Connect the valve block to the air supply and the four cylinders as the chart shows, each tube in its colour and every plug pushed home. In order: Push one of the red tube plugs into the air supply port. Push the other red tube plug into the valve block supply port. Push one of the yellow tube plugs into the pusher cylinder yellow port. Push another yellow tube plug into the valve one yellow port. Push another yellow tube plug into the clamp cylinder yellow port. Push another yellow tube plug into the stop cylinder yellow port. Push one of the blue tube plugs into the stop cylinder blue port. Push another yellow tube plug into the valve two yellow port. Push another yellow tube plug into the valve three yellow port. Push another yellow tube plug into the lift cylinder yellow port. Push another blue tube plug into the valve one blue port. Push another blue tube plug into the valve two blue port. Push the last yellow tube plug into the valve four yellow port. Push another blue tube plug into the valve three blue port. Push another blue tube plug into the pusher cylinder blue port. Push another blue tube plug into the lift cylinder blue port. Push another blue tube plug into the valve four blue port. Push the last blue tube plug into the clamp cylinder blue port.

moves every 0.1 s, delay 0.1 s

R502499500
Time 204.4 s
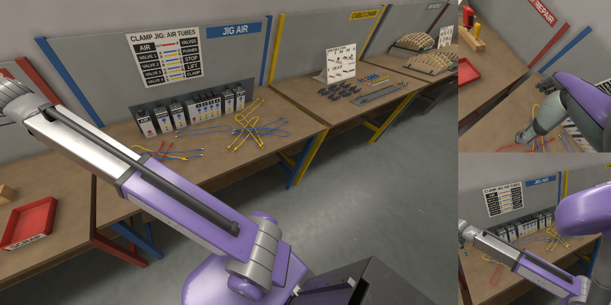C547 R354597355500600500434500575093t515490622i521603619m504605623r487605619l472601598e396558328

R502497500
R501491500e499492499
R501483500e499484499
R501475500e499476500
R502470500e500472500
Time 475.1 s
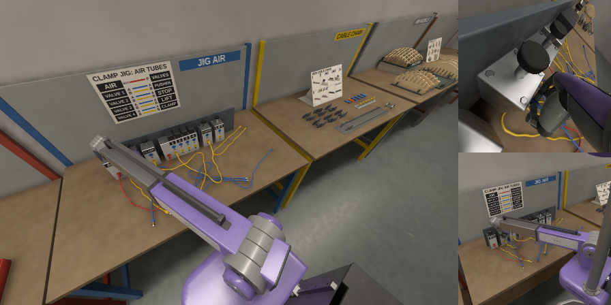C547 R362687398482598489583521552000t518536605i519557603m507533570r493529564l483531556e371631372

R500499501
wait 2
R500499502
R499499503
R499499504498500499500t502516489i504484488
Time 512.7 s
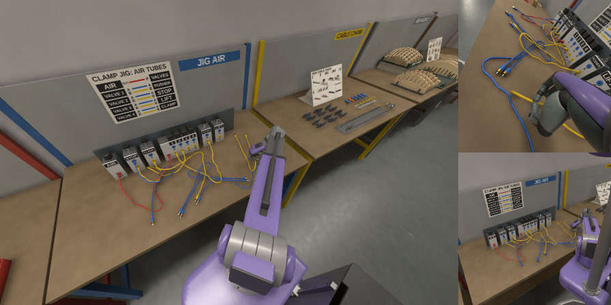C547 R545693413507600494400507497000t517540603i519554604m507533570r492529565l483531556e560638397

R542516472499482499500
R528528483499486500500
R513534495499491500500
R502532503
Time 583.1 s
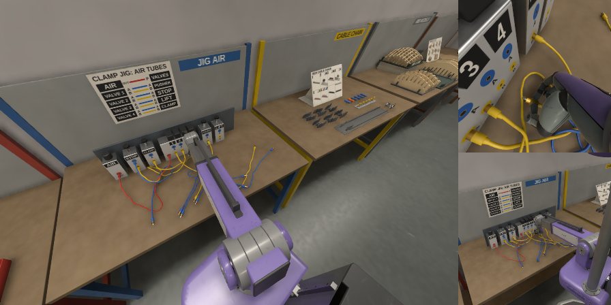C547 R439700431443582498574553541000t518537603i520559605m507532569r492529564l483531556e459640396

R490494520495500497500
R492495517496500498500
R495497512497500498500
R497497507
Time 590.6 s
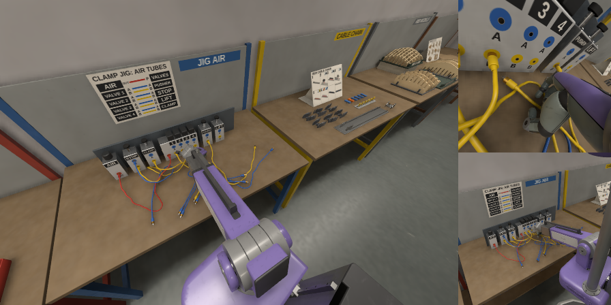C547 R449708432495600505530497595010t517527604i518568605m506537586r492531578l482532570e459652381

hold
R501501499r499500499
hold
hold
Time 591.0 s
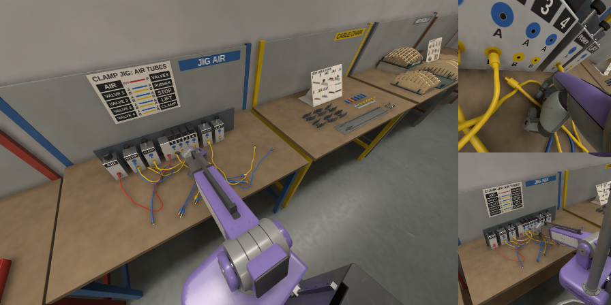C547 R449709432495600505530497595009t517528604i518568605m506537586r491532578l482532570e459653381

hold
R501502500t500503500i500497499
R501504500t500505500i500495499
hold
Ri500496500
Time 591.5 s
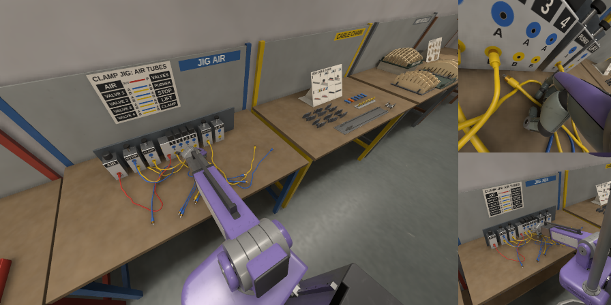C546 R449709432495600505530497595005t517531603i518564604m506537586r491532578l482532570e459653381

Ri500496500
Ri500496500
Rt500502501i500496500
Rt500503501i500496499
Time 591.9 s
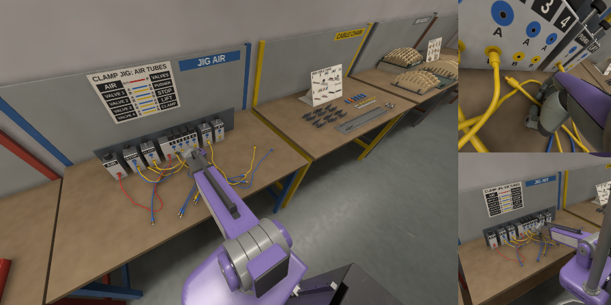C546 R449709432494600505530497595000t517533603i519560604m506537586r491532578l482532570e459653381

Rt500504501i500496499
Ri501496499
Rt501503501i501496499
R501502500t501503501i501496499
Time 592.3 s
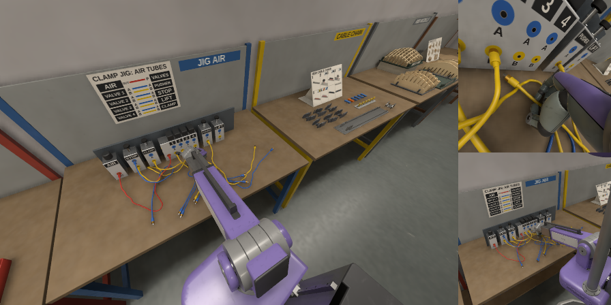C546 R449709432495600505530497595000t517537602i520555603m506537586r491532578l482532570e459653381

Rt500503501i500496499
Rt500503502i500496499
Rt500501502i500498500
Rt501506498i501494496m500499498r500499498l501500499
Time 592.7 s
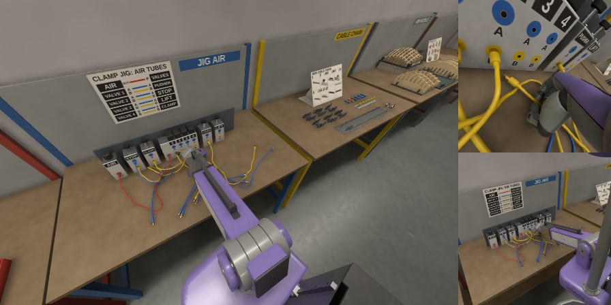C546 R449709432495600505530497595000t517538603i519554604m506537586r491532578l482532570e459653381

Rt502512493i503488491m501498496r500499496l501499497
Rt503516490i504484487l502499496
Ri504485488m500498496r500499496l502499496
Rm500498496r500499496l502500496
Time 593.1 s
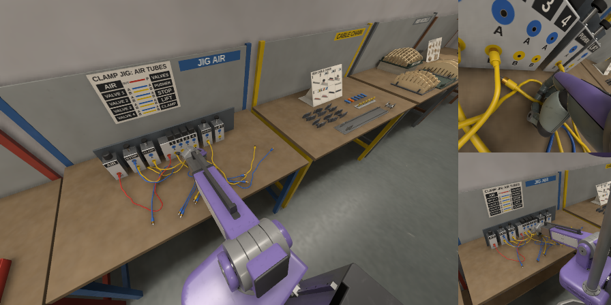C547 R449709432495600505530497595000t517539602i520553602m507535582r491531575l483531566e459653381

Rm500498496r500499496l501499496
Rm500499496r500499496l501499496
R502500500m500499496r500499496l501500496
R505495499m500499496r500499496l501500497
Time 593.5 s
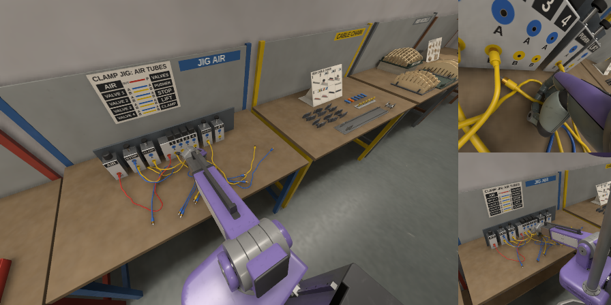C547 R449709432495600505530497595000t517539602i520553602m507533578r491529571l483530561e459653381

R510489498500501500500m500499496r500499496
R518480495499503501500m500499496r500499496l500501498
R526475491498508501500i503486489m500500496r500500496
R531473488497516502500r500500496l500501499
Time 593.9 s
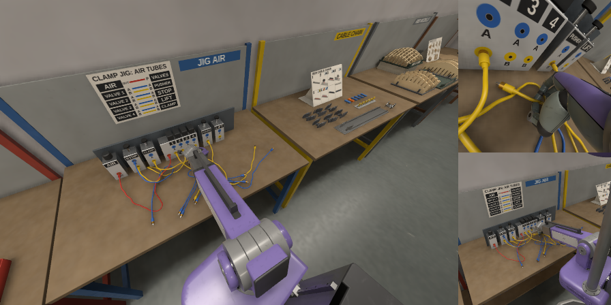C547 R455703430494600504534498594000t517540602i520553602m507532573r492528567l483531558e463648379

R533476487495523502500m500500497l500500499
R533480489495526503500m500500498r500500497
R535484493495527503500
R539487502497528502500
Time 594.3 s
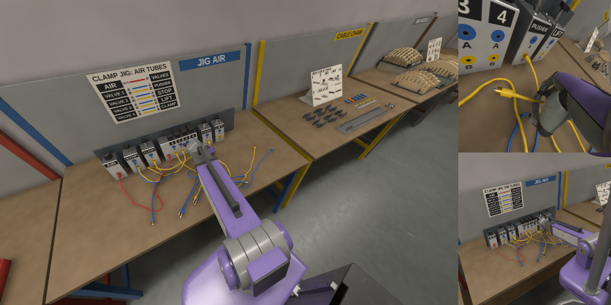C547 R467696426491600501561505579000t517540602i520553602m507532570r492528565l483531556e468640379

R546490510497528501500
R549494517499528500500
R552497520499528500500
R554498521500529499500
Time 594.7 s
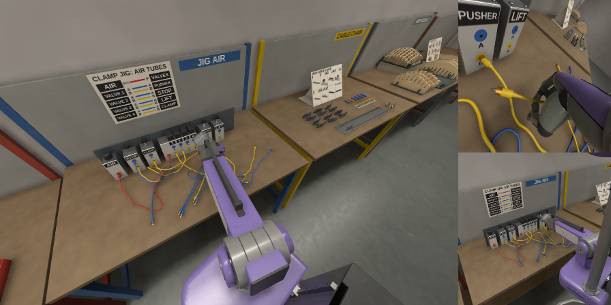C547 R484693431489599502585508553000t517540602i520553602m507532570r492528565l483531556e476637389

R555500520500528499500
R553504520500527499500
R551508521500526499500
R549512523500525499500
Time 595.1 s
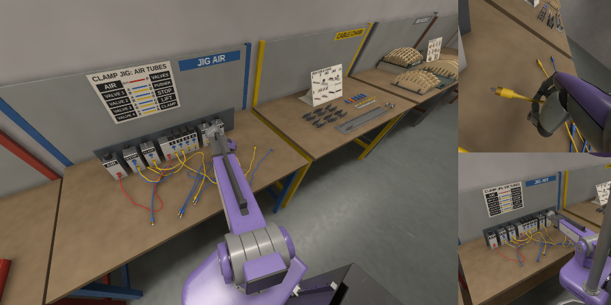C547 R504694439491599505598508520000t517540602i520553602m507532570r492528565l483531556e488639403

R549515523500524499500
R550517523500523499500
R547518522500521499500
R539519519500517500500
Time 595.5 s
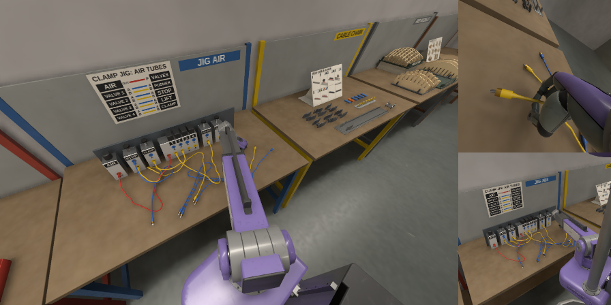C547 R522701447493600507599507490000t517540602i520553602m507532570r492528565l483531556e500644418

R528521514500512500500
R516519507500507500500
R508516503
R503508500
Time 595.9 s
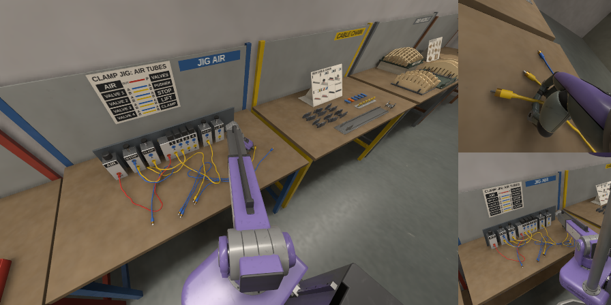C547 R530708451494600508597508479000t517540602i520553602m507532570r492528565l483531556e507651425

hold
hold
hold
hold
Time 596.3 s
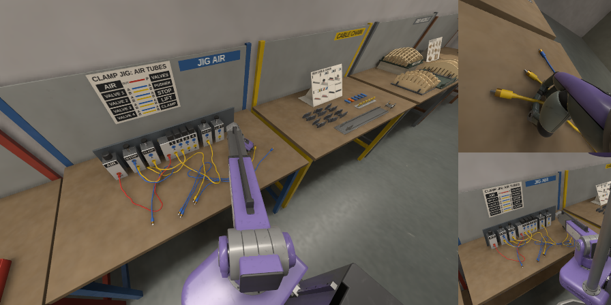C547 R530709451494600508597508479000t517540602i520553602m507532570r492528565l483531556e507652425

Rt503514492i503487490l500500501
Rt502507498i501495496m500501505r500500502l501500502
Rt500495501i499508501m500501510r500502510l500501509
Rt500488502i497515503m500502511r500502509l500502513
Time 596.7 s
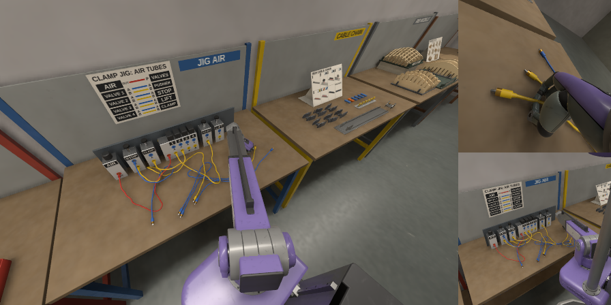C547 R530709451494600508597508479000t517540602i520555602m507533574r492529568l483531559e507652425

Rt500485502i497516503m499503509
Rt500490502m500501504r500501503
Ri498509502m500501503r499501503l500500504
R500500500m500501503l500500502
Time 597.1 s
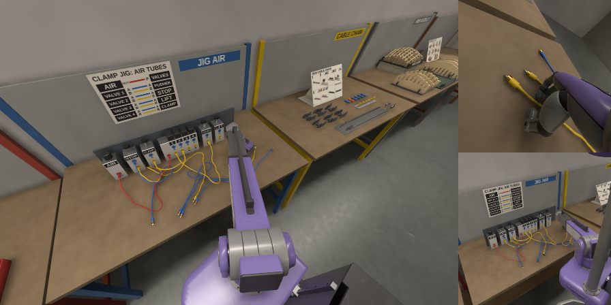C547 R530708452494600508597507479010t517526604i518568604m507535583r492531577l482532569e507651425

Ri499506503l500500502
Ri499505503m499501503l500501501
R501498499
R501492499500500500500
R500484498i499504502
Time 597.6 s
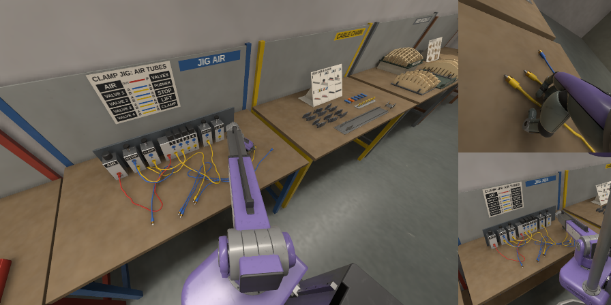C547 R530707452494600508597507479013t517526604i517572606m506536587r491531578l481532570e507650425

R499474495i500499500
R498468490i500497499
R497469486i500496499
R496476483i500497499
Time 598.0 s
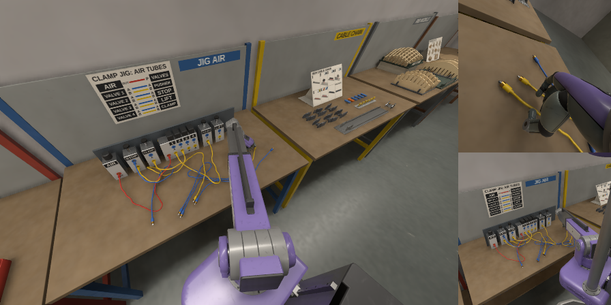C547 R529697449494600508597507479013t517526604i517571606m506536587r491531578l481532570e506642422

R496487483
R497496485i500499499
R498500491
hold
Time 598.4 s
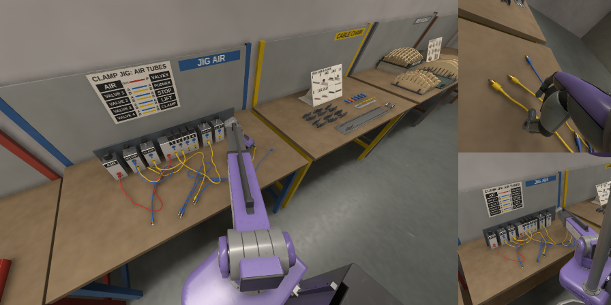C547 R528694443494600508597507479012t517526604i517570605m506536587r491531578l481532570e505639417

hold
hold
R502500507500502499500
R504502516500504497500
R507504525499506496500
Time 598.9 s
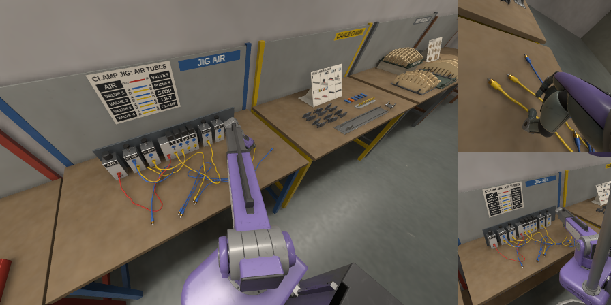C547 R528694445495600508597507478012t517526604i517570605m506536587r491531578l481532570e505640420

R508506528499506496500
R508506524499506496500
R506505517499504497500
R504502509500503498500
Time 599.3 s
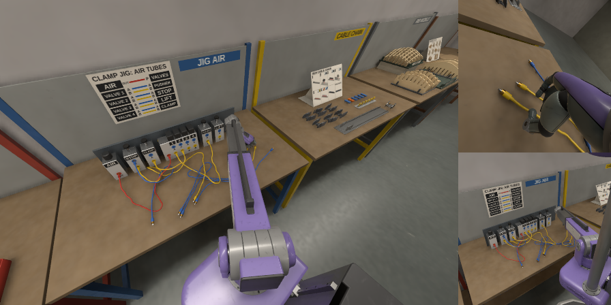C547 R531697454501600507595501470012t517526604i517570605m506536587r491531578l481532570e505643432

hold
hold
R500499499
hold
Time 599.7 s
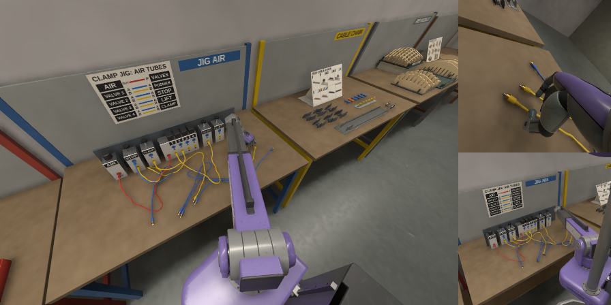C547 R532697456502600507595500468012t517526604i517570605m506536587r491531578l481532570e505643433

R501502503
R504507508499500499500
R506513515
R508517520499501498500
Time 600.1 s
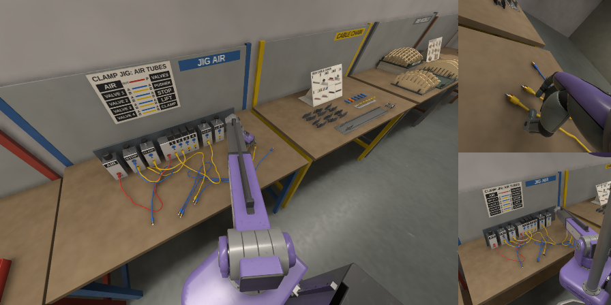C547 R533700459503600506595499468012t517526604i517570605m506536587r491531578l481532570e506646436

R508519520500501498500
R506520515500501498500
R504518509
R502514504
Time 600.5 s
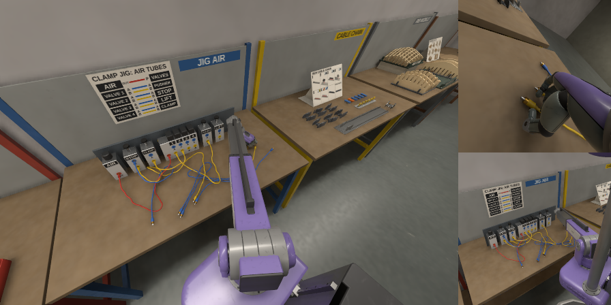C547 R536707465505600505594497467012t517526604i517570605m506536587r491531578l481532570e507653443

R501509501
R500505499
R500503499
R500502499t501500501
R500501499t501501500i500498500
Rt501504500i501496499m501499497r500499496l501499498
Rt501505499i501495498m501498496l502499496
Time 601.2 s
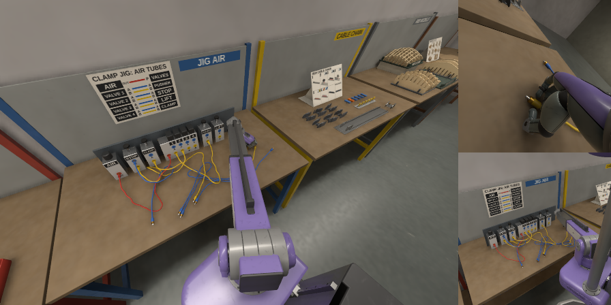C547 R536709466505600506594497467011t517526603i517569605m506536587r491531578l481532570e507654444

Ri501496499m501498496r500499496
Rt500501500i500499500m500498496r500499496l502500496
Rt500498502i500500502m499502504r500501503l500501504
R500501498t500501502i500497501
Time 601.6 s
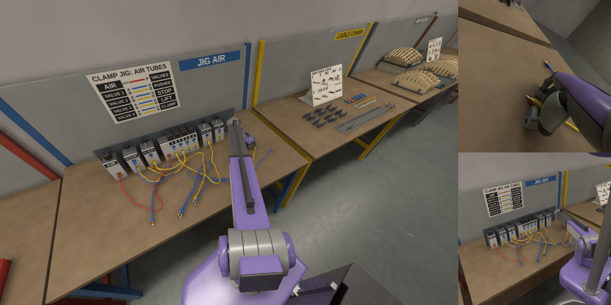C547 R536709465505600506594497467004t518530602i518565604m507534582r491530574l483531566e507655444

R499502497t500503502i500496501
Ri500496500
Rt499504501i500496500
Ri500495499
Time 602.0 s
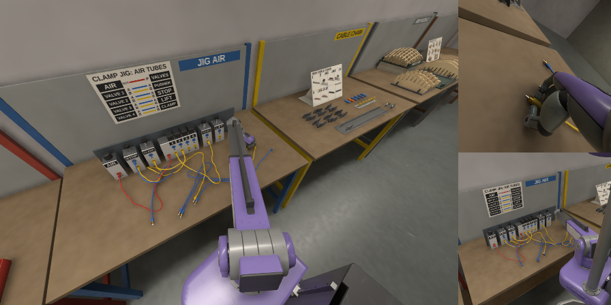C547 R536709465505600506594497467001t518533603i519561604m506536587r491532579l482532570e507655443

Rt500503501i501495499
Rt500501499i501497498r500499499
Rt501507497i502492495m500499497r500499496l501500498
Rt501513493i503487491m501498496l501499496
